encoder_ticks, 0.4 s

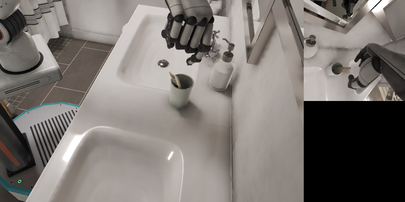R joints 45 22 69 -59 83 23, 442 -547 212, -20 -1 -98, 1 -100 1, 39, tips 20 25 168, 21 110 171, 9 62 105, -14 57 94, -30 55 85. Torso joints 430. Camera 89 -934 588, 38 55 -75, 84 -53 4
2560,2302,2837,1377,2990,2315,39,20,25,168,21,110,171,9,62,105,-14,57,94,-30,55,85,430

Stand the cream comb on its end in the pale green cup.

2553,2299,2786,1361,3055,2261,62,20,8,176,21,126,178,9,62,105,-14,57,93,-30,55,85,430
